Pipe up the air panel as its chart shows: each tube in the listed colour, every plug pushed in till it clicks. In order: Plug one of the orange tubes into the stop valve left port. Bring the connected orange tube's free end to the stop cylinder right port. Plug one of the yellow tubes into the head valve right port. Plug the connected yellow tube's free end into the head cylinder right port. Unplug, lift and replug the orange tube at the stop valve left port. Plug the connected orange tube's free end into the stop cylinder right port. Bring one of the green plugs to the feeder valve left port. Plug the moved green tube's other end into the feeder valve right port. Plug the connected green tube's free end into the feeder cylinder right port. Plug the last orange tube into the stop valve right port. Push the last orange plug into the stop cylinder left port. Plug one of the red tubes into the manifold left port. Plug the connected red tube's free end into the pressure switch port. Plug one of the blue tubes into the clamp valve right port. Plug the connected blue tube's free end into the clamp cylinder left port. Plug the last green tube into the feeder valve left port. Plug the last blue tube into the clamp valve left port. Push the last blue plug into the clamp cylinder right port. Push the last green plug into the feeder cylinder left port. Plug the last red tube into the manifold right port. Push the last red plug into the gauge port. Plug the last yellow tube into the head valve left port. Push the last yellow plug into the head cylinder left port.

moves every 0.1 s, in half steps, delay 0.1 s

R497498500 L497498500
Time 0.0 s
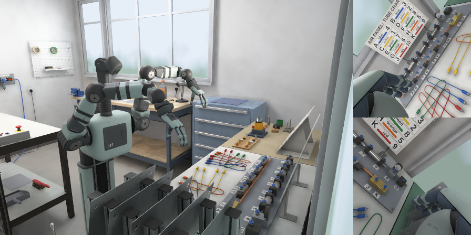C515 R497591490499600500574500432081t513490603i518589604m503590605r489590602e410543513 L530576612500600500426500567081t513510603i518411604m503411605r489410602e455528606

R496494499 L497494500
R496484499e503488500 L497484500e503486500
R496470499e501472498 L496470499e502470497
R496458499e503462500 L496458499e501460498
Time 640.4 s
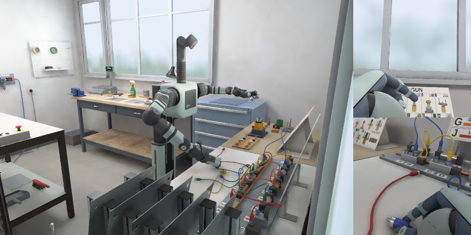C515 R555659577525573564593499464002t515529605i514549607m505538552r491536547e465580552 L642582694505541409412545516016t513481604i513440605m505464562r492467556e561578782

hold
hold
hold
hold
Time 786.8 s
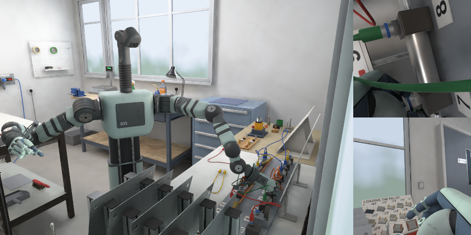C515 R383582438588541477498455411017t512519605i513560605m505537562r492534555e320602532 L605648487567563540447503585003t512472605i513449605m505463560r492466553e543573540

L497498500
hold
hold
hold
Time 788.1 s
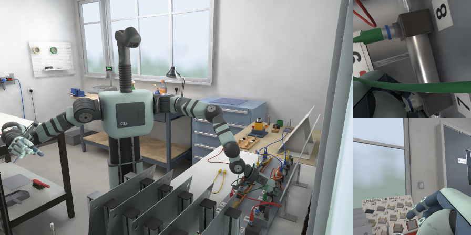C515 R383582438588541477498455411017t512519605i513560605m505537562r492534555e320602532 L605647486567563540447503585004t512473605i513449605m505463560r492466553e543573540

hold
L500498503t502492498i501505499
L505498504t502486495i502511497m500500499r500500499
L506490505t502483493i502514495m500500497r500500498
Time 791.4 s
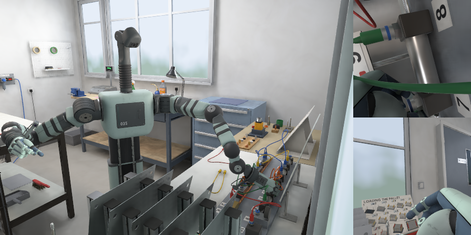C515 R383582438588541477498455411017t512519605i513560605m505537562r492534555e320602532 L604648486567563540447503585003t512472605i513449605m505464560r492466553e543573539

hold
hold
hold
hold
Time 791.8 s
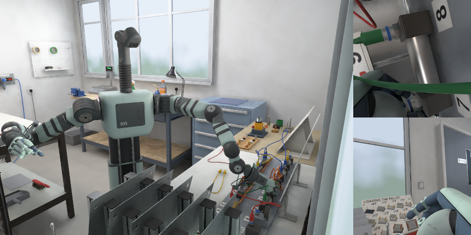C515 R383582438588541477498455411017t512519605i513560605m505537562r492534555e320602532 L604648486567563540447503585004t512472605i513449606m505464560r492466554e543573539

L497498500
hold
hold
Lt501497499
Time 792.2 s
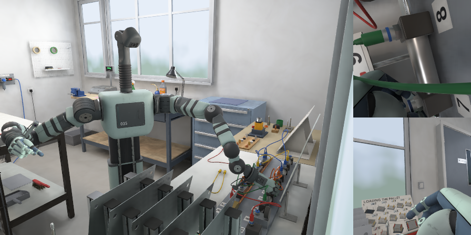C515 R383582438588541477498455411017t512519605i513560605m505537562r492534555e320602532 L604647486567563540447503585004t512472605i513449606m505464560r492466554e543573539

hold
hold
L502498504t501493498i501506498
L506498505t501491498i501508498m500500498r500500498
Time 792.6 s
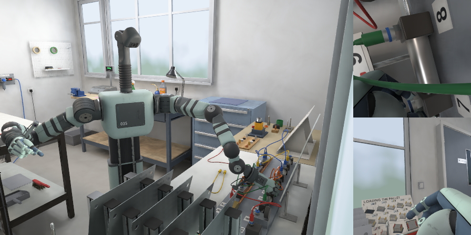C515 R383582438588541477498455411017t512519605i513560605m505537562r492534555e320602532 L604647486567563540447503585004t512472604i513449606m505464560r492466554e543573539

L508490506t501491498m500500497
L507480508i501508498r500500498e507496513
L504464505m500500497r500500498e512484514
L499450504r500500498e507470510
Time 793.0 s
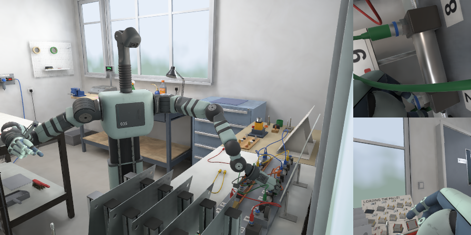C515 R383582438588541477498455411017t512519605i513560605m505537562r492534555e320602532 L605645487567563540447503585002t513471604i513449606m505463557r492466552e544572541

L487446497
L474456495m500500498r500499498
L468476493
L469494494
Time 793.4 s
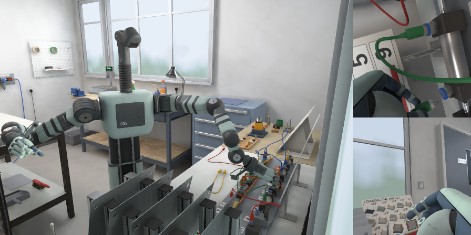C515 R383582438588541477498455411017t512519605i513560605m505537562r492534555e320602532 L602635486567563540447503585002t512471605i513450606m505463555r492465549e545565543

L481502498
Li501508497m500499499r500499499
L500500503
L500498503
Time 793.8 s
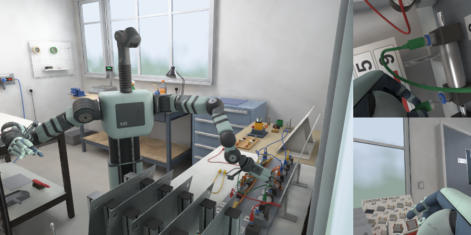C515 R383582438588541477498455411017t512519605i513560605m505537562r492534555e320602532 L598635485567563540447503585002t512471605i513450606m505463554r492464548e545565542

Lt501490497i502509497
L499500502498500499500t501486495i502513495
L499502502496500499500r500500499
L496502502494500498500
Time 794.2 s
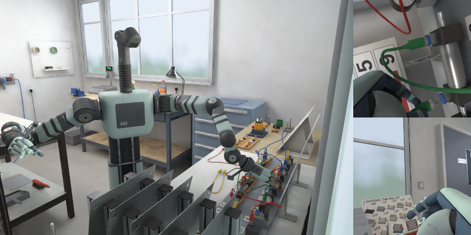C515 R383582438588541477498455411017t512519605i513560605m505537562r492534555e320602532 L598635485567563539447504585002t512471604i513450605m505462553r492464548e545565542

L498502503i502513495m500500499
L498506503498500499500
L499508502498500499500
L500508503
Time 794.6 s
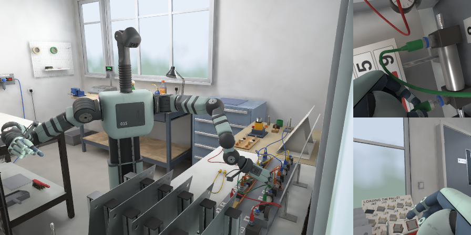C515 R383582438588541477498455411017t512519605i513560605m505537562r492534555e320602532 L598636485568563538447506584002t512471604i513450605m505462553r492464547e545566542

L500506503496500499500
hold
Lt503483494i503516494
Lt504481493i504519492
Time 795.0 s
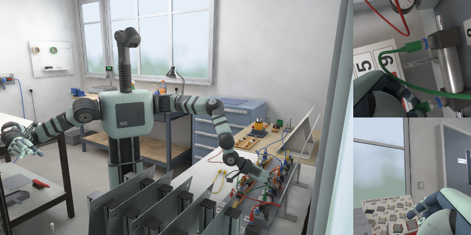C515 R383582438588541477498455411017t512519605i513560605m505537562r492534555e320602532 L598637484568563537447509584002t511470604i513450605m505462553r492464547e545566542

Lt504478491i504522490
Lt504474488i505526487
L500498503t505472486i506528485
L502494504
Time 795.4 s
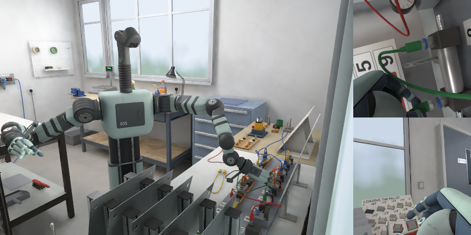C515 R383582438588541477498455411017t512519605i513560605m505537562r492534555e320602532 L598637484568563537447508584001t511469604i514450605m505462553r492464547e545566542

Lt505475489i505525488
L502498504t504483494i503518493
L500504503t503487496i502514495
L500506503
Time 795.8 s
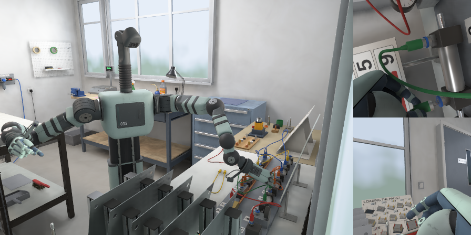C515 R383582438588541477498455411017t512519605i513560605m505537562r492534555e320602532 L598637485568564537447508584001t511470604i513450605m505462553r492464547e545566542

hold
L500502503
Lt503483493i503517493
L500502503t504480492i504520492
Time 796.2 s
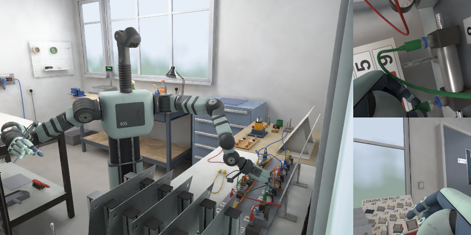C515 R383582438588541477498455411017t512519605i513560605m505537562r492534555e320602532 L598637485568563537447508584002t511470605i513450605m505462553r492464547e545566542

Lt504476489i505524489
Lt504474488i505526487
Lt505471486i506529485
L499506504498500499500
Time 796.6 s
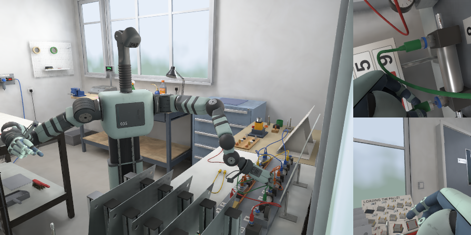C515 R383582438588541477498455411017t512519605i513560605m505537562r492534555e320602532 L598637485568563537447508584001t511470604i513450605m505462552r492464547e545566542

L499510504497500498500
L498512506497500498500
L500512507497500498500
L500512507
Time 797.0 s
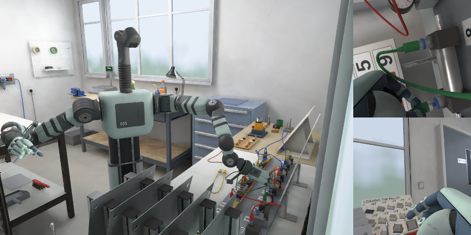C515 R383582438588541477498455411017t512519605i513560605m505537562r492534555e320602532 L598638484570563535447512584000t510469604i513450605m505462552r492464547e545567542

hold
hold
L502508507
hold
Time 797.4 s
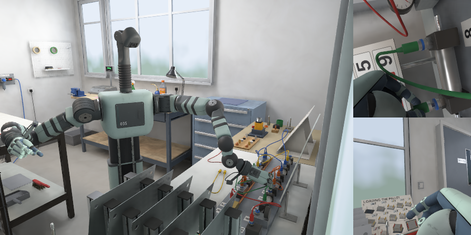C515 R383582438588541477498455411017t512519605i513560605m505537562r492534555e320602532 L598638484570563535447513584000t509468604i513450606m505462552r492464547e545567542

L502512507499500502500
L504516508496500499500
L503518510
L503520510498500499500
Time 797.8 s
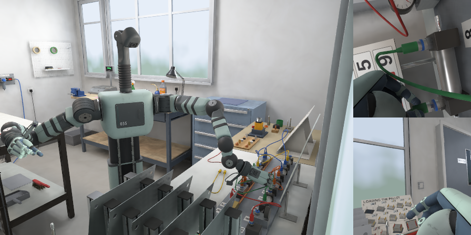C515 R382582438588541477498455411017t512519605i513560605m505537562r492534555e320602532 L598639484571563533447515584000t508468603i513450606m505462552r492464547e545568542

hold
hold
hold
L503518512499500502500
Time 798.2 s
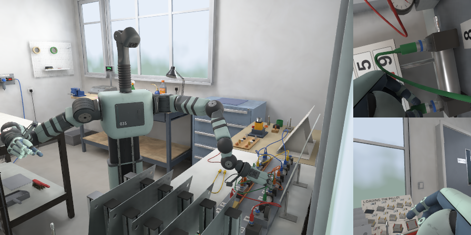C515 R382582438588541477498455411017t512519605i513560605m505537562r492534555e320602532 L598639484572562532448517583000t506467603i513450606m505462552r492464547e545568542

L502520514
L501520516
hold
L509512512t507483491i505522488
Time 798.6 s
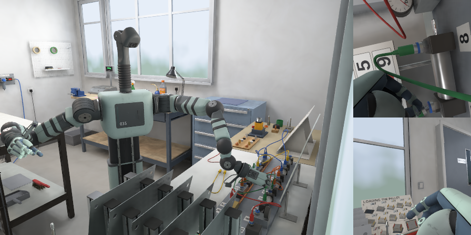C515 R382582438588541477498455411017t512519605i513560605m505537562r492534555e320602532 L596642485571563531448517584000t508455598i516465600m505462552r492464547e545569543

L511504506i502512493
L512502504
Lt507489494i502510494
L510504503
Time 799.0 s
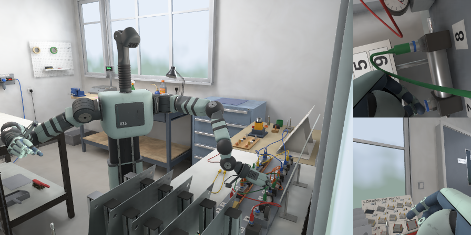C515 R383582438588541477498455411017t512519605i513560605m505537562r492534555e320602532 L598642485571562532448517583000t509454598i516467599m505462552r492464547e545569542

hold
Lt504515506i497487506m500501510r500502509
Lt504512506i498489506
hold
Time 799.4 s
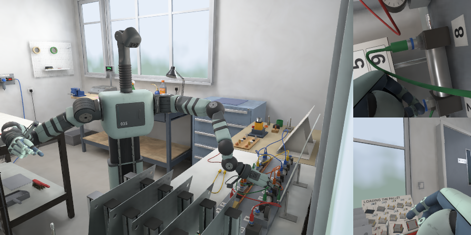C515 R383582438588541477498455411017t512519605i513560605m505537562r492534555e320602532 L598642485571563532447517583000t508457599i516465601m505464557r492466551e545569543

Li499494504
Lt506505503i499497502
L500496503496498505500t505511503i498488502
L502486504488496519500t505514503i497484502
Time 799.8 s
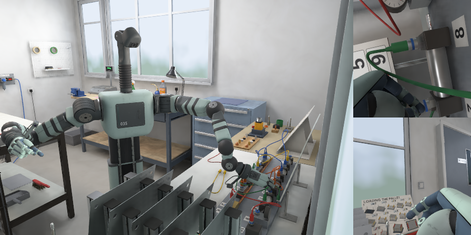C515 R383582438588541477498455411017t512519605i513560605m505537562r492534555e320602532 L598642485571563532447517583000t507461602i515463603m505463562r492466556e545569542

L505480504482494527500t506516503i498482502
L506478505480494530500i498486502
L509480504481494531500
L512482504481494531500t500502500
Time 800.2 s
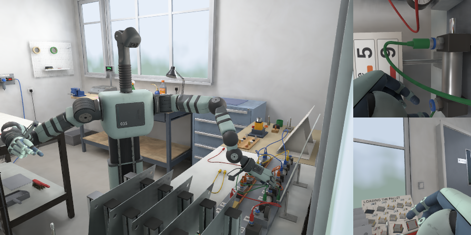C515 R383582438588541477498455411017t512519605i513560605m505537562r492534555e320602532 L599638485553581524440516578009t513476605i513445605m505463562r492466556e550564550

L515486504480494530500
L518490503479494531500
L521494506481492531500
L521496506481492531500
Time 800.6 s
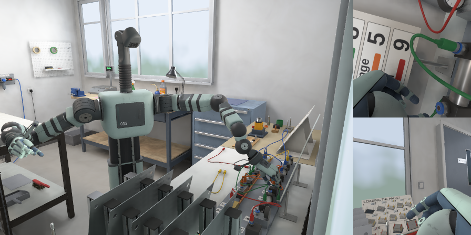C515 R383582438588541477498455411017t512519605i513560605m505537562r492534555e320602532 L602637485534593514433513573010t513477605i513445605m505463562r492466556e552563556

L516498505483496525500
L509498504490498513500
hold
hold
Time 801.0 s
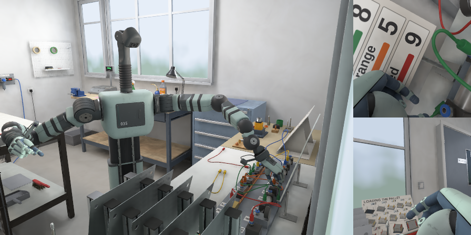C515 R383582438588541477498455411017t512519605i513560605m505537562r492534555e320602532 L604637486520598506429510570010t513477605i513445605m505463562r492466556e553564559

L499506502491496496500
L502514501483494492500
L506524502483494492500
L507530500488496493500
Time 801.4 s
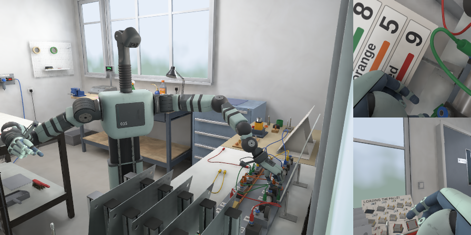C515 R383582438588541477498455411017t512519605i513560605m505537562r492534555e320602532 L605640485524597498428519566010t513477605i513445605m505463562r492466556e554566562

L506532499492498497500e500526497
L506528499e496524492
L507524500e497518490
L504518501
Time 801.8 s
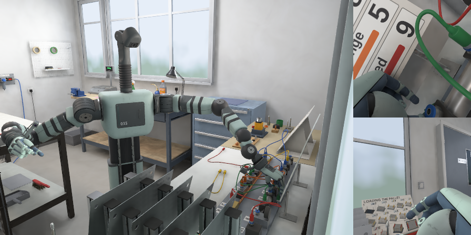C515 R383582438588541477498455411017t512519605i513560605m505537562r492534555e320602532 L606646485525597496427522565010t512477605i513445605m505463562r492466556e554570561

hold
hold
hold
L499502502t501501500
L500506500
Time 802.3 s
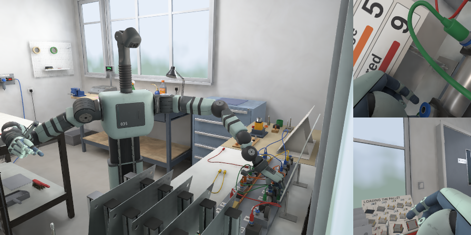C515 R383582438588541477498455411017t512519605i513560605m505537562r492534555e320602532 L607648485525597496427522565010t512477605i513445605m505463562r492466556e554572561

L502508501
L502508501
L502508501t502500500
L502508501
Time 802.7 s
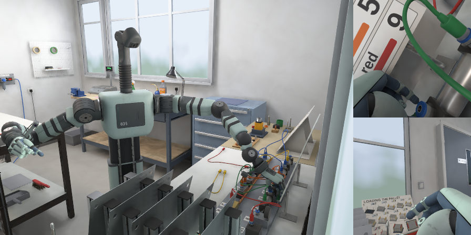C515 R383582438588541477498455411017t512519605i513560605m505537562r492534555e320602532 L607650484525597496427522565011t512478604i513445605m505463562r492466556e554573559

L502508501
hold
L497500500
Lt502499500
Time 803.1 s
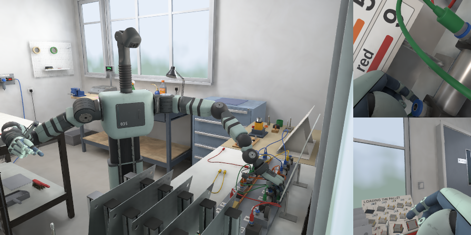C515 R383582438588541477498455411017t512519605i513560605m505537562r492534555e320602532 L608651484525597496427522565011t512478604i513445605m505463562r492466556e553574559

hold
Lt501496500i500503500
Lt500495500i500505500
hold
Lt501495500i501505500
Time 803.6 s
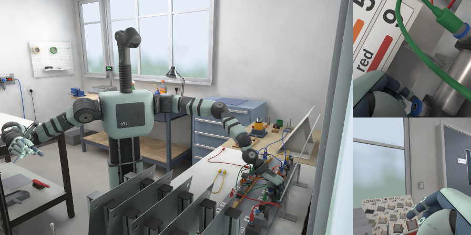C515 R383582438588541477498455411017t512519605i513560605m505537562r492534555e320602532 L608651484525597496428522565008t512476605i513447605m505463562r492466556e553574559

Lt502495500i501505500
Lt502496500i500501500
Lt502494498i501506498m500500499r500500499
Lt502488497i501511497m500500497r500500497
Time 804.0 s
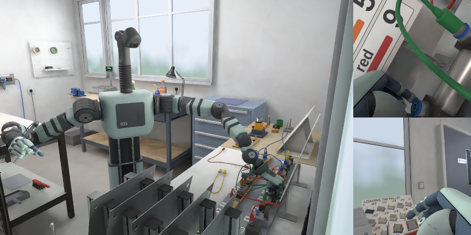C515 R383582438588541477498455411017t512519605i513560605m505537562r492534555e320602532 L608651484525597495428522565004t511474605i513450606m505463562r492466556e553574559

hold
Li502510497m500500497
Li502510496m500500497r500500498
Lt503488497i502511496r500500498
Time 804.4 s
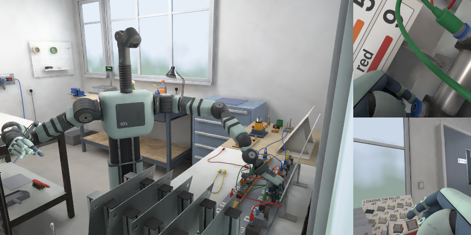C515 R383582438588541477498455411017t512519605i513560605m505537562r492534555e320602532 L608651484525597495428522565003t510473605i513452606m505463559r492466553e553574559

Lm500500497r500500498
Lt503489497i501509497r500500498
Lt503488497i501510497m500500498r500500498
Lm500500498r500500498
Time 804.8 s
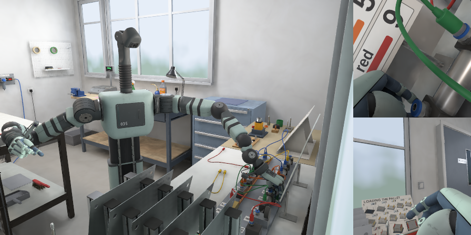C515 R383582438588541477498455411017t512519605i513560605m505537562r492534555e320602532 L608651484525597495428522565003t510473605i514452606m506463556r492466551e553574559

Lm500500498r500499498
L499496502t504484495i503514495
L498490503t504482494i503516494m500499498r500499499
L496480505r500499499
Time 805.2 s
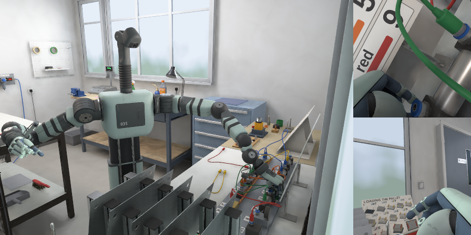C515 R383582438588541477498455411017t512519605i513560605m505537562r492534555e320602532 L608651484525597495428522565003t510473605i514452606m506463554r492465548e553574559

L494470505t504487496i501512495
L491462506506500495500t504491498i500508497
L488456503518502486500t503491498m500501501
L483454499523504483500r500500501
